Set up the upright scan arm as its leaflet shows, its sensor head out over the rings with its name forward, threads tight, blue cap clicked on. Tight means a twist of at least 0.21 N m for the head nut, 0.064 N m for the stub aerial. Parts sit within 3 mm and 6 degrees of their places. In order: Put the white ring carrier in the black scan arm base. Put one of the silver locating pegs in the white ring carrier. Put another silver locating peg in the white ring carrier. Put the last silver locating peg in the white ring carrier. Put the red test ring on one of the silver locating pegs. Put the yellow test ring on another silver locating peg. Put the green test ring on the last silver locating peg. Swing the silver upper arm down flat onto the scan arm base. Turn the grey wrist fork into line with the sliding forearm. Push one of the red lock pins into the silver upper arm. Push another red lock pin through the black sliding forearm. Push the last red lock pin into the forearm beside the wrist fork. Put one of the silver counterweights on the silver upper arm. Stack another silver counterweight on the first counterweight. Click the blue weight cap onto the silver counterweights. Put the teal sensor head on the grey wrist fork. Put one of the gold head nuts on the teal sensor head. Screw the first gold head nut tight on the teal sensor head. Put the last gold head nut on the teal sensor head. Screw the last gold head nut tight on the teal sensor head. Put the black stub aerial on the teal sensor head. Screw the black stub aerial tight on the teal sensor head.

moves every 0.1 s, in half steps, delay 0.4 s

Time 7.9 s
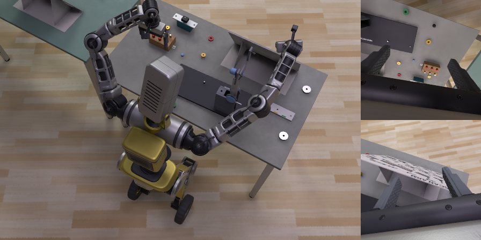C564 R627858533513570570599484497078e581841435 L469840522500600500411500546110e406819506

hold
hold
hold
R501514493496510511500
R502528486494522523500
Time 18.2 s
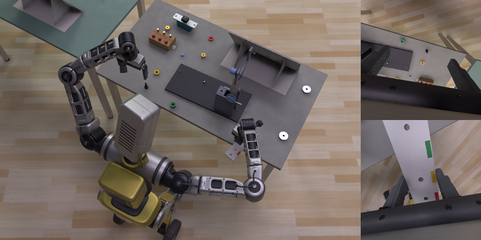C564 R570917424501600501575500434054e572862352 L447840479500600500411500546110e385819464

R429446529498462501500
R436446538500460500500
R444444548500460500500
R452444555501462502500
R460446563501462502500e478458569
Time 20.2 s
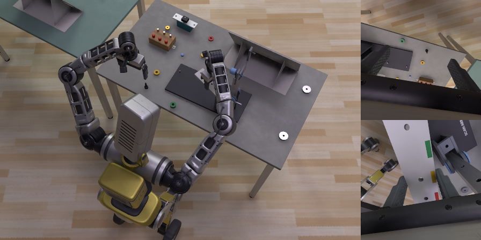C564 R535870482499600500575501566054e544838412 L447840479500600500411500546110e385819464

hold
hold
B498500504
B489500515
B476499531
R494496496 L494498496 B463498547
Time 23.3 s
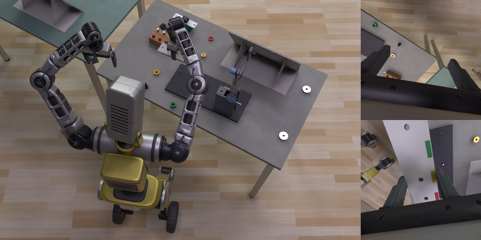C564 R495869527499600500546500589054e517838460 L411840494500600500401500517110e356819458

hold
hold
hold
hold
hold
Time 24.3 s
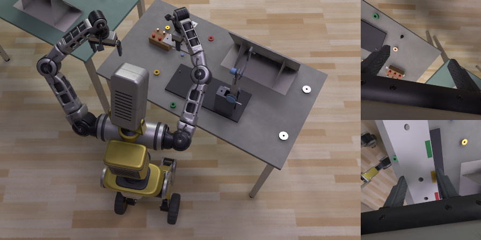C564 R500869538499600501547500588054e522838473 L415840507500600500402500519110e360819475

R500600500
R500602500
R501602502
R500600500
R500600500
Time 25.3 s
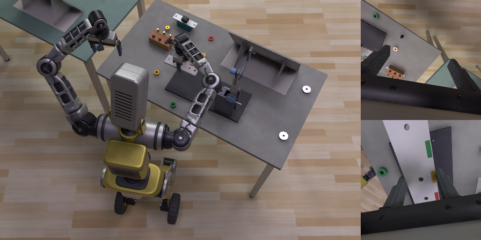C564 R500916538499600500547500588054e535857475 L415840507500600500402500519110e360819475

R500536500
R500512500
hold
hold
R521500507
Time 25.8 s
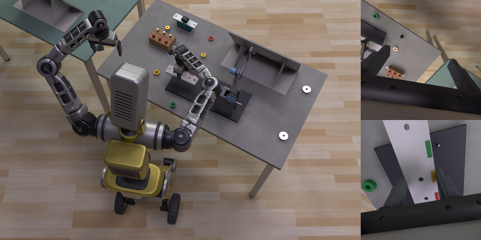C564 R500938539499600500548500588054e534868476 L415840507500600500402500519110e360819475

R546504515
R558510518
R555514517
R543518514
R525522510
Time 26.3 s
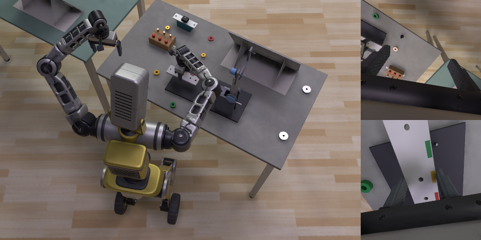C564 R503939540499600501547500588054e535869476 L415840507500600500402500519110e360819475

R511522504499500498500
R504516503
R500512500
R500512500
R500512500
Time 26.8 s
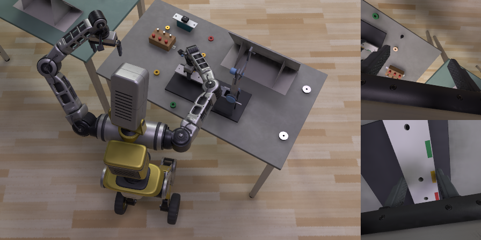C564 R514944543499600500547500588054e535873476 L416840507500600500402500519110e360819475

R500514500
R500520500
R497520499
R497510499
hold
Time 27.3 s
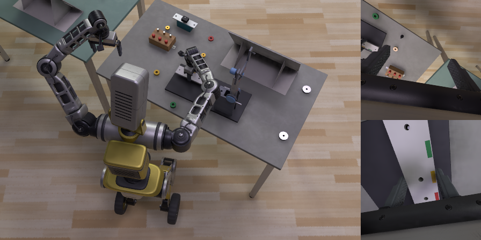C564 R514947544500600500548500588054e534875476 L415840507500600500402500519110e360819475

hold
R499502498500500500514 L500500500500500500460
R499502498500500500512 L500500500500500500460
L500500500500500500460
L500500500500500500460
L500500500500500500462
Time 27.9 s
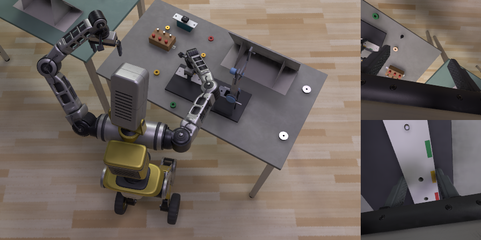C564 R514951544499600500548500588054e534877477 L416840507500600500402500519110e360819475

hold
R500496500 L496504502500498500500
R500484500 L476522510500490500500
R498468501 L452544520500482500500
R493438499500498500500 L434560529500478500500
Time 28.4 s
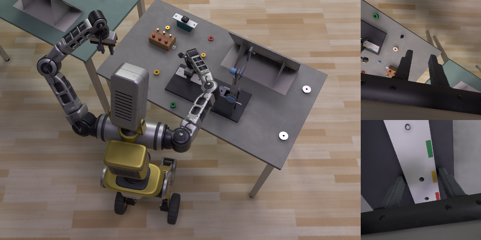C564 R514951544499600500548500588066e534877477 L415840507500600500402500519031e360819475

R487414497500496500500 L427568532500476500500e437542494
R477402498500494500500 L422570532500476500500e438544488
R464402495500494500500 L421572530500478500500e443548488
R450404494497494499500 L422572532500478500500e447550488
R445406492497494499500 L422572532500476500500e452550488
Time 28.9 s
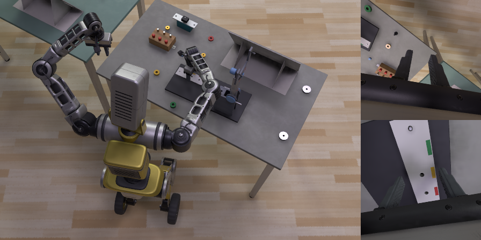C564 R513944543499600500547500588066e535873476 L407848511500600500400500508031e352824475

R438412488500494500500 L421570535500476500500e458548487
R435416486500494500500 L420572533500476500500
R430420481500494500500 L422570532501478502500
R430422477500494500500 L422572532501478502500
R429424470500494500500 L422572532500476500500
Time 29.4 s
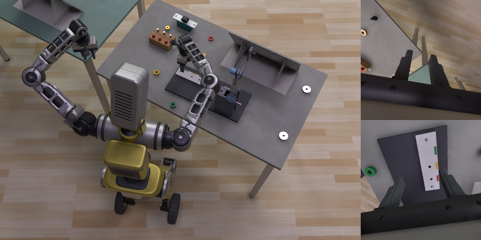C564 R503918542500600500542500591066e533860476 L386868519500600500401500486031e337837472

R430424468498494501500 L422572532500476500500
R431426461498494501500 L423570534501476502500
R437428453500494500500e474454488 L423570534501478502500e489524492
R445428443500494500500 L422572532500478500500e492518493
R454430434500494500500 L422570532502476499500e493526499
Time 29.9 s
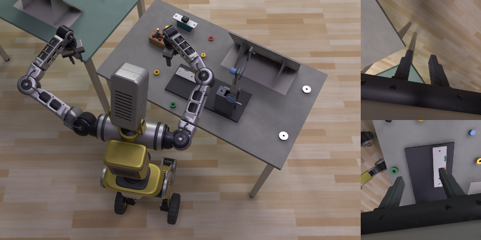C564 R485896536500600501537499593066e525849477 L365887528500600500406500465031e328850468

R467434425500494500500 L422570532503476501500e496528504
R483440417498496501500 L422572532501476502500e502524513
R504448409498494501500 L423570534501478502500e508524521
R520456405498494501500 L426568535502478499500e512522525
R538468405498494501500 L435560530502478499500
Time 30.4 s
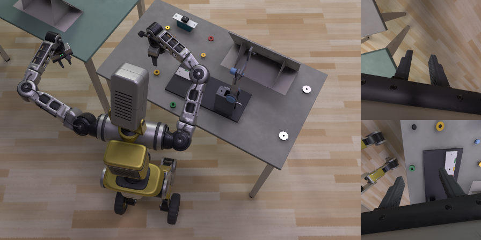C564 R469876522500600501532499595066e520837473 L343907536501600499416500445031e325858467

R549478406498494501500e567476437 L447548524501478502500
R560494410498494501500e573484430 L472528516501486502500
R567506415500494500500e576506433
R571524422498494501500e577526439
R567540433497494499500
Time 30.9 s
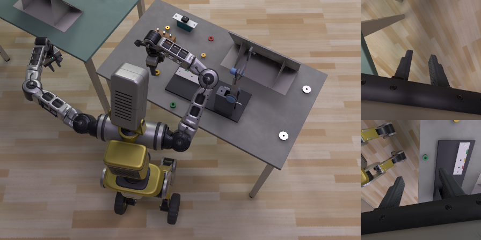C564 R471863498500600501526499596066e530829463 L323925544501600499430500429031e327864473

R551554454497494499500
R532560475 L500500500
R514540488498498501500
hold
R500502500
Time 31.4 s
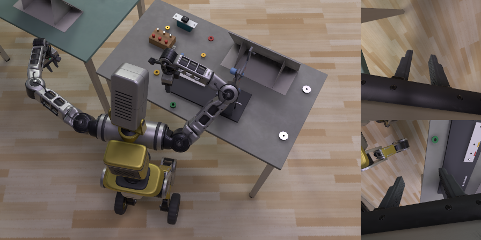C564 R488867477500600501521499598066e550831446 L319929546500600500434500425031e329865475

hold
hold
hold
B500500498
B501500491
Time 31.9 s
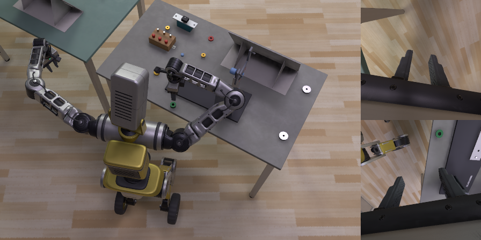C564 R492875473500600500519500598066e556837443 L319929546500600500434500425031e329865475

B504500480
L501500502 B506500469
R503500501 L502500504 B508500459
L503500501 B510499450
L503500501 B512499441
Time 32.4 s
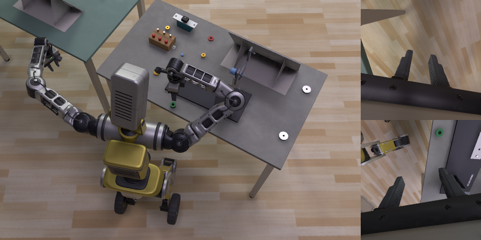C564 R493875473500600500521500598066e556837442 L322929548500600500433500426031e330865476

B513499434
B514499429
L500500500 B515499425
B516499421
B516499419
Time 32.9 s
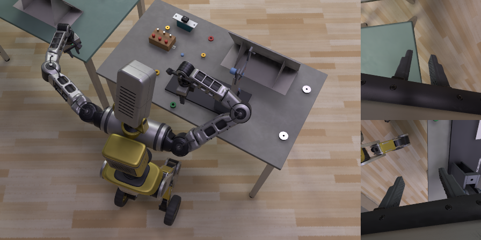C564 R505875467500600500538500593066e561837428 L351929573500600500421500439031e344865498

B516499419
R499500498 B516499421
B515499424
B514499428
B513499433
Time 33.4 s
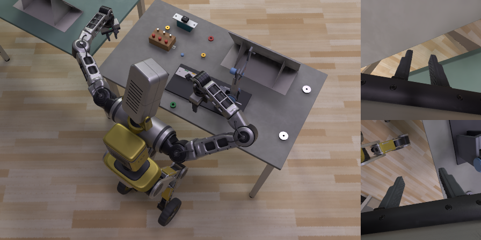C564 R522875454500600500563500578066e564837401 L404929600500600500407500464031e376865530

B512499440
B510500448
B509500457
L497500499 B507500467
R501500502 B505500477
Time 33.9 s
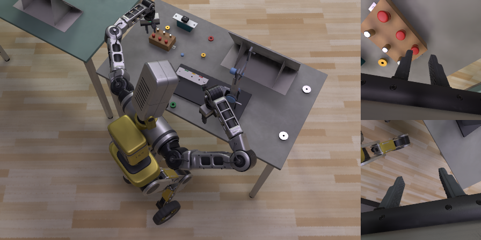C564 R534875438500600500581500558066e560837375 L459929610500600500400500491031e414865551

L496500502 B502500488
L496500502
hold
hold
hold
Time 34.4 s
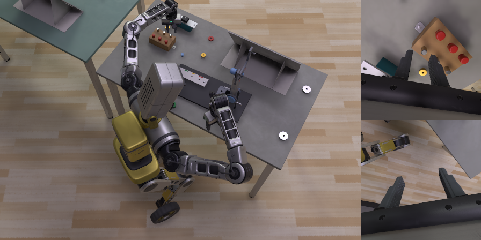C564 R538875430500600500588500547066e554837362 L486929610500600500400500504031e436865558

L489516505
L479534511
L482550509
L494554505
L500546500
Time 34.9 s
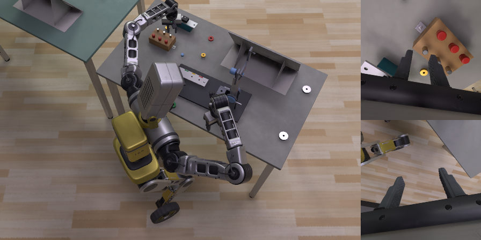C564 R538875430500600500588500547066e554837361 L486929610500600500400500504031e437865558

L500532500
L500516500
L500506500
hold
hold
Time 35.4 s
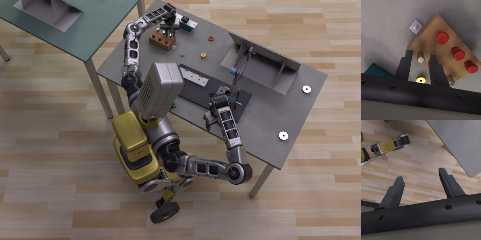C564 R538875430500600500588500547066e554837361 L483941612500600500400500504031e437869558

L500500500500500500468
hold
hold
hold
L500496500
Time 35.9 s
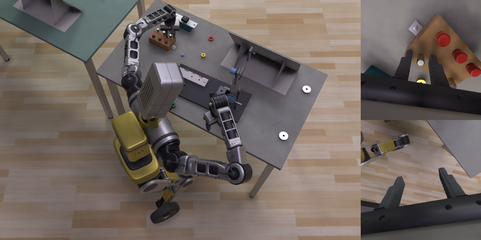C564 R538875430500600500588500547066e554837361 L483943612500600500400500504027e438870558

L500482500
L501464497500498500500
L512444479500494500500
L525434456500490500500
L539448429500488500500
L546470412500486500500
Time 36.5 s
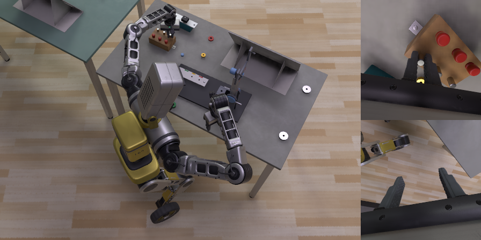C564 R538875430500600500588500547066e554837361 L483941612500600500400500504013e437869558

L551488405498486501500e492488497
L554498402498486501500e506486499
L554506402498486501500
L554510402499486498500
L552514403499486498500
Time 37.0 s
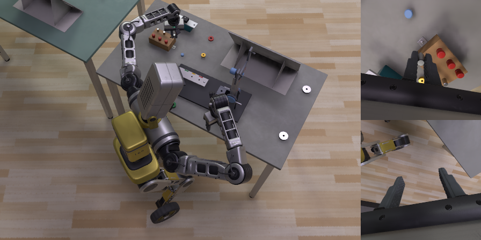C564 R538875430500600500588500547066e554837361 L490928598500600501400500495013e431865558

L552516403500488500500
L552518403498488501500e551484499
L552522403497486499500
L553524404499486498500
L548528409500486500500
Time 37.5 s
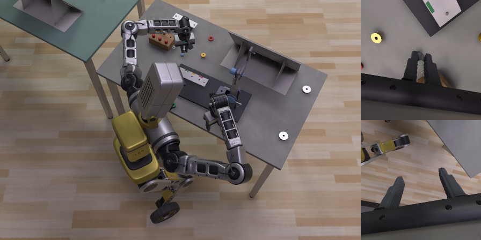C564 R538875430500600500588500547066e554837361 L505930572500600501402500482013e435863558

L542534423500486500500
L531536442499488498500
L518524469499492498500
hold
hold
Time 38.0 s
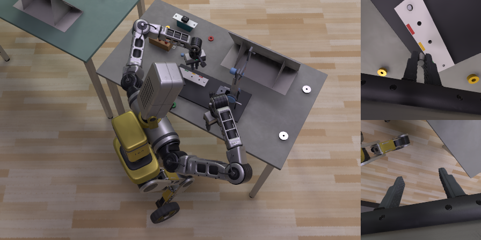C564 R538875430500600500588500547066e554837361 L519936546499600500405499470013e451860557

hold
hold
L504508498
L510518497
L508520498
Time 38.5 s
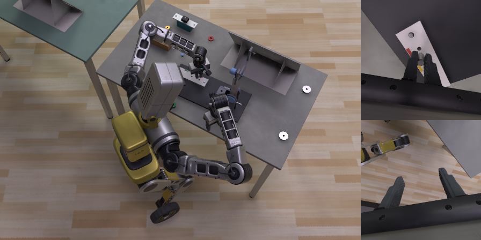C564 R538875430500600500588500547066e554837361 L523941538500600500407500464013e458862556

L504516498e512498496
L500512500e505496497
L500510500e506504499
L500514500
L500514500
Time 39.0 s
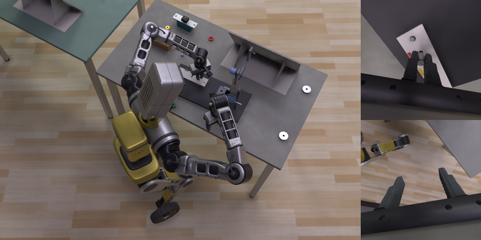C564 R538875430500600500588500547066e554837361 L525944538500600500407500464013e460863556

L498512501
hold
L500500500
hold
L500500500500500500519
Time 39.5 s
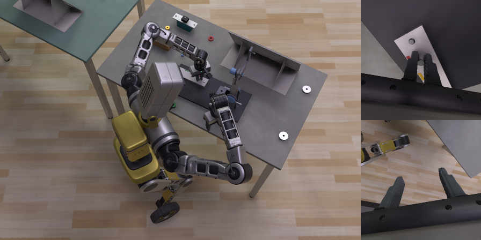C564 R538875430500600500588500547066e554837361 L525948538500600500407500464013e461863555

hold
L500500500
hold
L500496500
L500476500
L497454504
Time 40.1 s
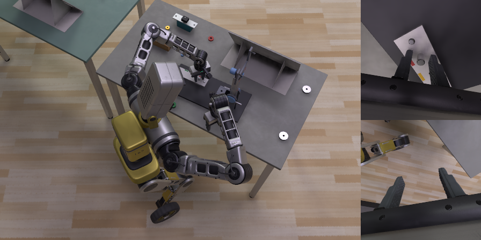C564 R538875430500600500588500547066e554837361 L525948538500600500407500464032e461864555

L483448529500498500500
L465452555500496500500
L453460575
L445470583501496502500
L445476588501496502500
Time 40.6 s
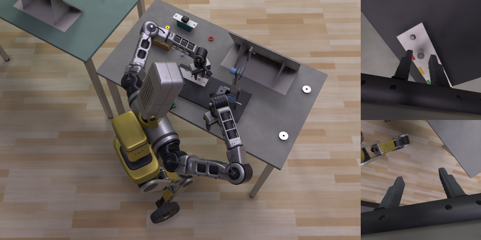C564 R538875430500600500588500547066e554837361 L524942539500600500407500464032e459862556

L444480590500496500500e440504501
L444482588500496500500
L444484588500496500500
L444484590500496500500
L444486590501496502500
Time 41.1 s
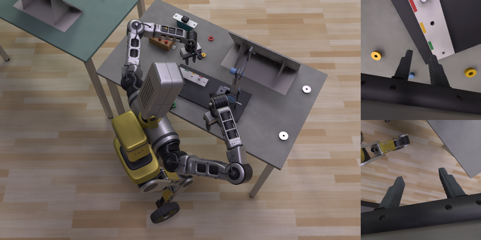C564 R538875430500600500588500547066e554837361 L511932560500600500408500461032e442862558

L444488588501496502500
L444490588500496500500
L442490589500496500500e490500498
L443492591503496501500e500496500
L444494590503496501500e509496500
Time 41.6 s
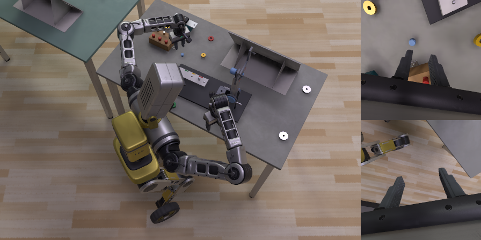C564 R538875430500600500588500547066e554837361 L495928584500600500410500457032e429864557

L444500586501496502500
L453508575500496500500
L466516557500496500500
L483514533
L495504512503498501500
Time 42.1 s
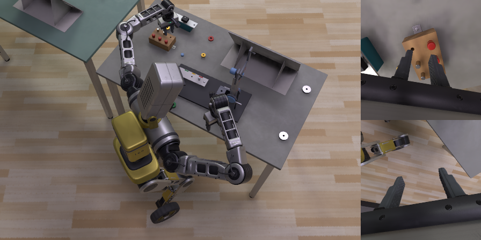C564 R538875430500600500588500547066e554837361 L479926608500600500411500454032e428865557

hold
L500500500
L500504500
L501522497
L498540496
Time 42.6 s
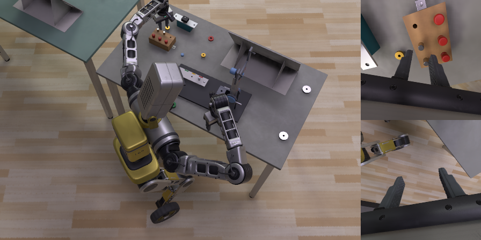C564 R538875430500600500588500547066e554837361 L473928618500600500412500452032e434866558

L499550498
L500550500
L502542499
L500530500
L500516500
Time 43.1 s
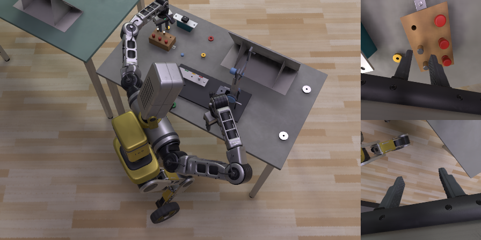C564 R538875430500600500588500547066e554837361 L473934617500600500413500451032e434867558

hold
L500500500
hold
L498500501500500500468
hold
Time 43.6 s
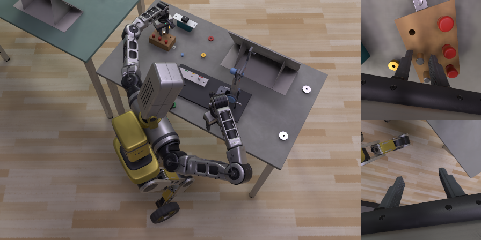C564 R538875430500600500588500547066e554837361 L473942617500600500413500451032e435870558

L500500500
hold
L500498500
L500482500
L503464496
L513444478
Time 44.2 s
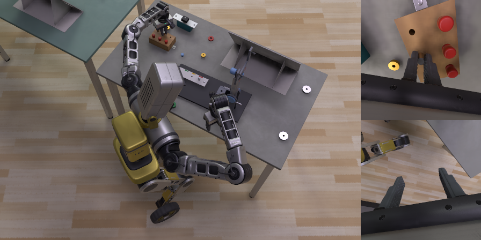C564 R538875430500600500588500547066e554837361 L473942618500600500413500451013e435870558

L524434454
L537448430
L546470412500498500500
L551490405
L552498403497498499500
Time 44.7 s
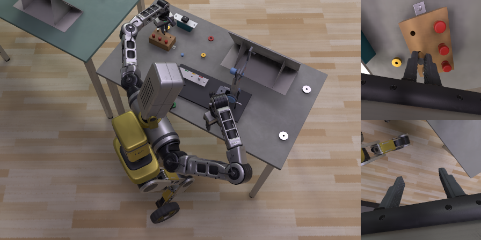C564 R538875430500600500588500547066e554837361 L475934614500600500413500452013e433868558

L553504400
L553510400
L552514403498498501500
L552518403
L552520403e536486505
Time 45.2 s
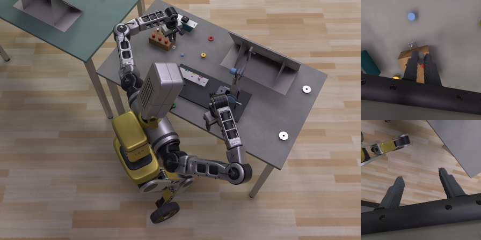C564 R538875430500600500588500547066e554837361 L488928591500600501413500450013e424867556

L553522404499498498500
L551524405
L548530409
L542534423
L531536442500498500500
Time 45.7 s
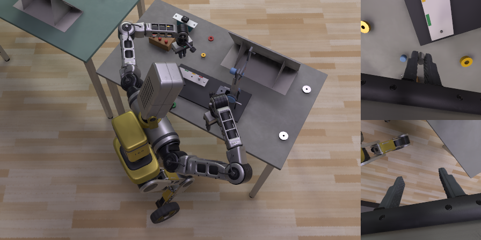C564 R538875430500600500588500547066e554837361 L502932565499600500414500449013e430865557

L517524467
hold
hold
hold
hold
